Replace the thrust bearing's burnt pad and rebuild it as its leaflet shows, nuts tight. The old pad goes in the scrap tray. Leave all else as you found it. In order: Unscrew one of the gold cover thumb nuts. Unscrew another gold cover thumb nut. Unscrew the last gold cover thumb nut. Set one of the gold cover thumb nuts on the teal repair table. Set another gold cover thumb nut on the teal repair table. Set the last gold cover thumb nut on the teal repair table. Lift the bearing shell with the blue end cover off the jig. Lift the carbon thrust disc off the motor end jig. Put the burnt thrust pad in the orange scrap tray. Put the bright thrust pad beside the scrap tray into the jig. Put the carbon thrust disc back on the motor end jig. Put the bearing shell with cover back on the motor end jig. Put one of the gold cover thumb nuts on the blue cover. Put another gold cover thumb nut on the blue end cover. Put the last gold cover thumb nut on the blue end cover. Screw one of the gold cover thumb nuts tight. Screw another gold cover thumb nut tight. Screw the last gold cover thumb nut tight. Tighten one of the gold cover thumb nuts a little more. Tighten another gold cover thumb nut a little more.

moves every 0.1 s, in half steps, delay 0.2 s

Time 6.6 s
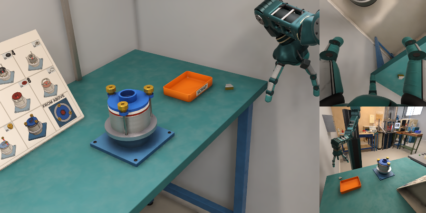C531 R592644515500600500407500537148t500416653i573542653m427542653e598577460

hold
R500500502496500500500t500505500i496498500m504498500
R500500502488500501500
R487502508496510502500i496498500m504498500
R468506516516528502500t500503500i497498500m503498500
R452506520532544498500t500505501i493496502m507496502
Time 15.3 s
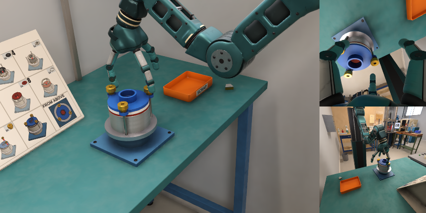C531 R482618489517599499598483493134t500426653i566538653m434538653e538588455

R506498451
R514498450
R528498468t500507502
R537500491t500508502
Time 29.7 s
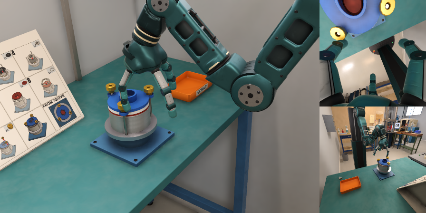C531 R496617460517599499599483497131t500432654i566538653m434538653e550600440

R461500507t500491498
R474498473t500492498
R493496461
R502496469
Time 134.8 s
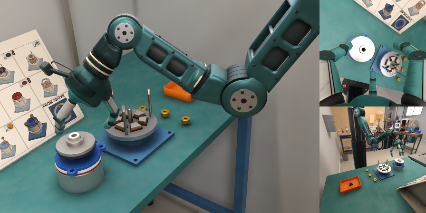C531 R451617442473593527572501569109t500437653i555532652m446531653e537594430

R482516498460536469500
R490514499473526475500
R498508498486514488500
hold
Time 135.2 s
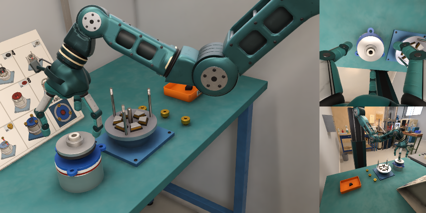C531 R448621441496600504588501548109t500437653i555532652m446531653e526584435

R502500500
hold
R500500500500500500500
hold
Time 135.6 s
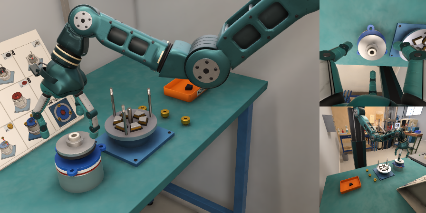C531 R448621440500600500590500544109t500437653i555532652m446531653e525584436

R500500500
hold
R500504500
R500524498
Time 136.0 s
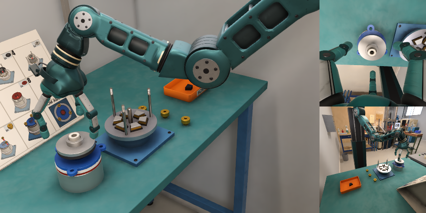C531 R448621440500600500590500544109t500437653i555532652m446531653e525584436

R502546498
R502554498
R500550498
R500542500
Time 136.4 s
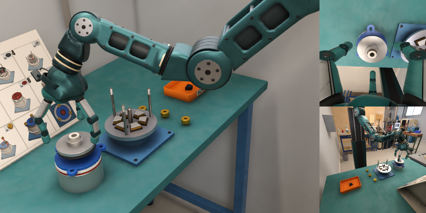C531 R448629440500600500590500544109t500437653i555532652m446531653e527585435

R500532500
R498516502
hold
hold
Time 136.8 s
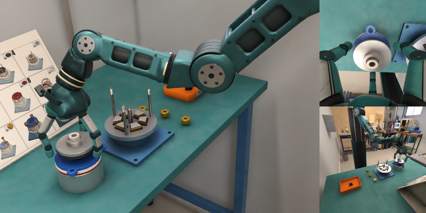C531 R448635440500600500590500544109t500437653i555532652m446531653e528586435

hold
R502500500t500504500i497498501m501499500
Rt500510499i492495500m506497499
Rt500512499i489494500m509495499
Rt500509500i490494500m510494500
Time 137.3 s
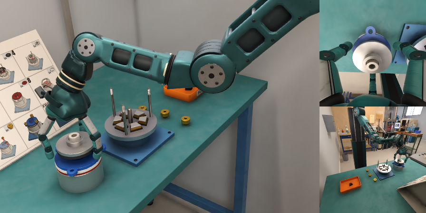C531 R448636440500600500590500544107t500439653i553531653m446531653e528586435

Ri490494500m511494500
Rt500493500i499500500m502499500
Rt500499500i492495499m506496499
R500500500t500508499i484491497m515491497
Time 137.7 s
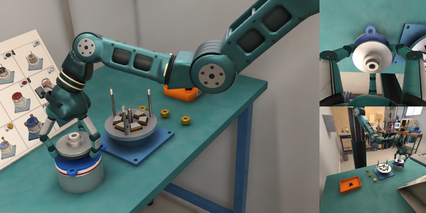C531 R448636440500600500590500544087t500446653i544525653m456525653e528586435

Rt500516499i478487495m521488496
R498500498500498500500t500513499
R498498500
R498494500
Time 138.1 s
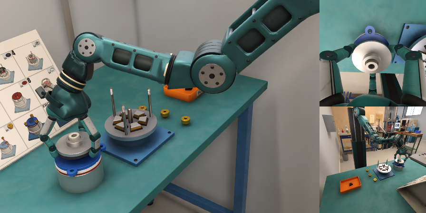C531 R448636440500600500590500545083t500447652i542524652m458524652e528586435

R498490500500502500500
R498480500
R502468504
R512446517500504502500
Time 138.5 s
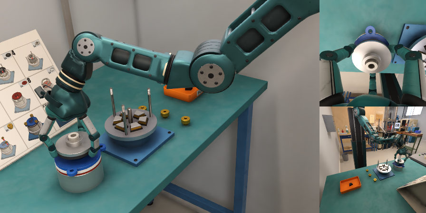C531 R447634440500600500590500544083t500447652i542524652m458524652e527586435

R526428533500510500500
R543428557500516500500
R559444573500518500500
R567460582500520500500
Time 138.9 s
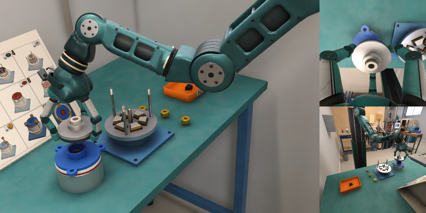C531 R454621448499600500593501537083t500447652i542524652m458524652e529587438

R567466584500522498500
R567472582500522498500
R566478580500520498500
R563492573500516500500
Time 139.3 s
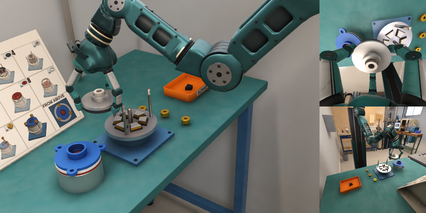C531 R467615465499600500597501522083t500447652i542524652m458524652e536590445

R554508564500512500500
R535536540500508498500
R514558518
R502558504
